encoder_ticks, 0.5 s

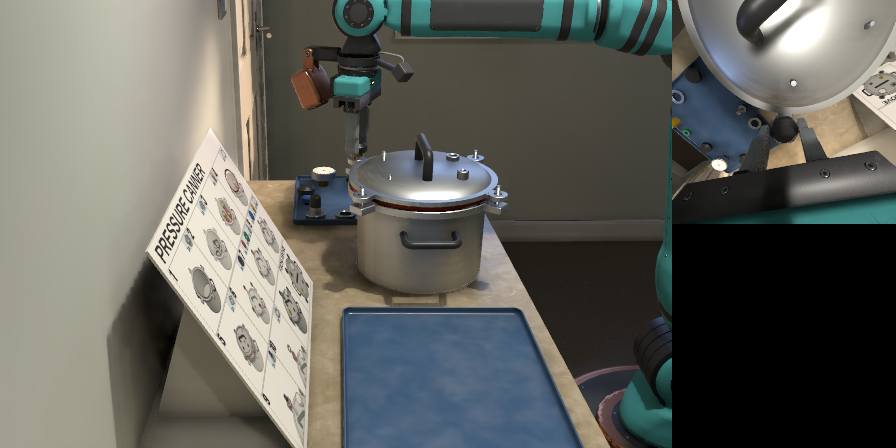R joints 9 2 88 0 90 17, 669 -100 1053, 0 0 -100, 44 90 0, 37. Camera 820 1115 1439, -9 -91 -40, -100 9 0
2154,2069,3050,2048,3069,2240,37

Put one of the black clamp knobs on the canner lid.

2151,2070,3050,2046,3070,3051,0
